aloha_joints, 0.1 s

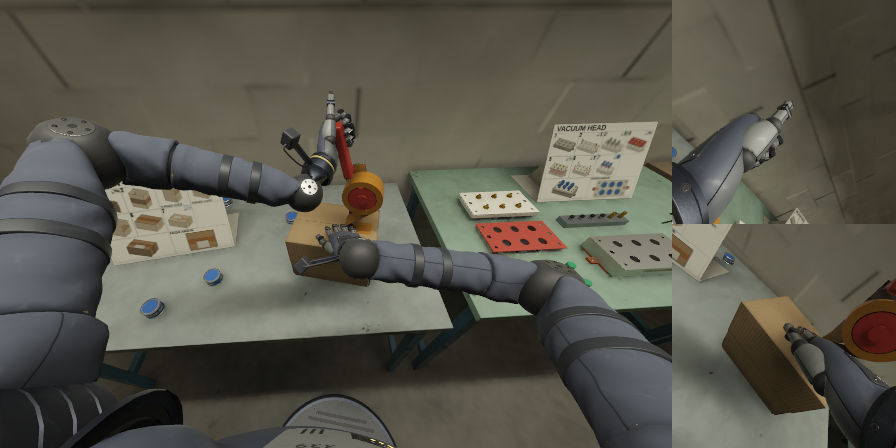R joints 64 17 -87 112 25 -82 74, 471 62 976, 9 3 -100, 93 35 9, 29, tips 55 104 74, 27 144 97, 4 152 104, -18 145 98, -40 123 85. L joints 101 34 -117 108 -27 -65 -135, 646 36 1286, 53 -79 31, -83 -56 0, 0, tips 67 -95 79, 22 -50 78, 5 -43 72, -12 -40 70, -29 -45 73. Torso joints 783. Base. Head 9 47. Camera 128 12 1494, 67 11 -73, 16 -99 0
[1.771, 0.589, -2.047, 1.893, -0.466, -1.129, -2.348, 0.00, 0.067, -0.095, 0.079, 0.022, -0.050, 0.078, 0.005, -0.043, 0.072, -0.012, -0.040, 0.070, -0.029, -0.045, 0.073, 1.124, 0.298, -1.520, 1.951, 0.436, -1.434, 1.289, 0.30, 0.055, 0.104, 0.074, 0.027, 0.144, 0.097, 0.004, 0.152, 0.104, -0.018, 0.145, 0.098, -0.040, 0.123, 0.085, 0.783, 0.000, 0.000, 0.000, 0.158, 0.820]

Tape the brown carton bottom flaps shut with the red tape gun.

[1.765, 0.650, -2.054, 1.903, -0.512, -1.098, -2.313, 0.00, 0.066, -0.096, 0.080, 0.022, -0.049, 0.075, 0.005, -0.044, 0.067, -0.012, -0.041, 0.066, -0.029, -0.045, 0.071, 1.123, 0.333, -1.511, 1.992, 0.483, -1.420, 1.252, 0.31, 0.055, 0.104, 0.074, 0.027, 0.143, 0.097, 0.004, 0.153, 0.102, -0.017, 0.145, 0.098, -0.040, 0.123, 0.085, 0.783, 0.000, 0.000, 0.000, 0.158, 0.820]
